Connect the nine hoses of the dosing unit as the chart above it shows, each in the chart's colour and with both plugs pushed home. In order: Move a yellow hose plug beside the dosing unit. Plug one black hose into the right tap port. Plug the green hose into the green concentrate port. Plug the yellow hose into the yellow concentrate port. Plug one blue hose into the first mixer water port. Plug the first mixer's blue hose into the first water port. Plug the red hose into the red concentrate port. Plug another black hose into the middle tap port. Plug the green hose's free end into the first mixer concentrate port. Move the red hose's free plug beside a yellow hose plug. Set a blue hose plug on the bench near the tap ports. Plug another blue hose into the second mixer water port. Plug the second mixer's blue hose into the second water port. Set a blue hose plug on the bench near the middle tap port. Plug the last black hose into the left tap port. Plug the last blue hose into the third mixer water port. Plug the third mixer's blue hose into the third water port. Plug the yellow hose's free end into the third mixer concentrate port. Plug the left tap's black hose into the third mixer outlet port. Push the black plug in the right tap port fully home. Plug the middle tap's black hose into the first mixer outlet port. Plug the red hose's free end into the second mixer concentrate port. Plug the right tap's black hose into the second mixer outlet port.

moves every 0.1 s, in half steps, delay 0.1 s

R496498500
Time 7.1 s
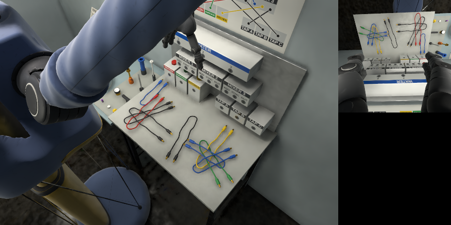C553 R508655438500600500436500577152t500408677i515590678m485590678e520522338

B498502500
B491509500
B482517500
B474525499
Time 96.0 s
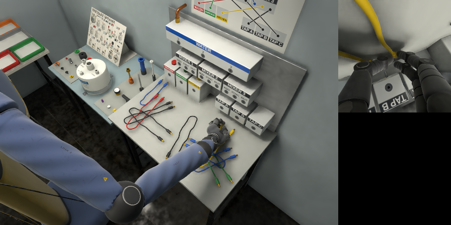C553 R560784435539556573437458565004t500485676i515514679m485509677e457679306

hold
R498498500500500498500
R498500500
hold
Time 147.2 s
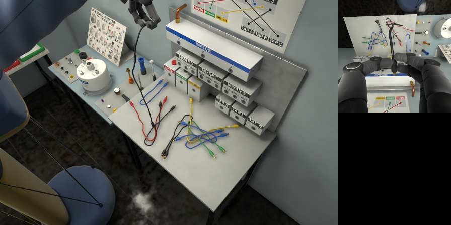C553 R474637460504600503436500577006t500483658i515508661m485515661e467532350

hold
hold
hold
hold
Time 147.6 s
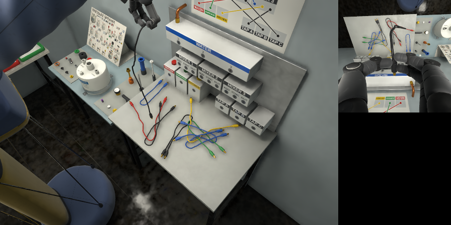C553 R474637460504600503436500577006t500483658i515508661m485515661e467532350

hold
hold
hold
hold
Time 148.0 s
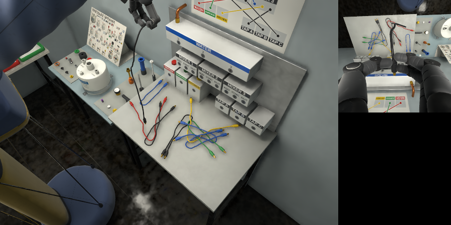C553 R474637460504600503436500577006t500483658i515508661m485515661e467532350

hold
hold
hold
hold
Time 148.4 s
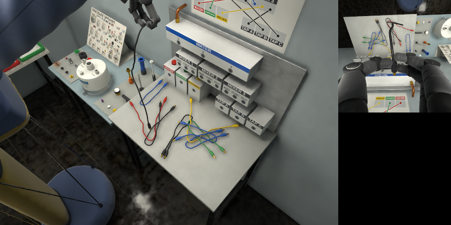C553 R474637460504600503436500577006t500483658i515508661m485515661e467532350

hold
hold
hold
hold
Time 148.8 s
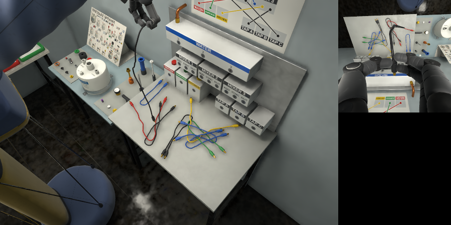C553 R474637460504600503436500577006t500483658i515508661m485515661e467532350

hold
hold
hold
hold
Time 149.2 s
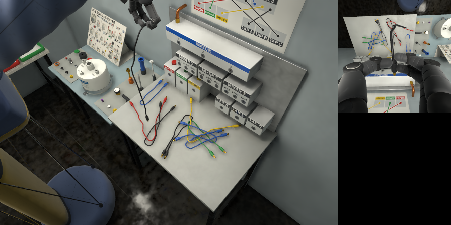C553 R474637460504600503436500577006t500483658i515508661m485515661e467532350

hold
hold
hold
hold
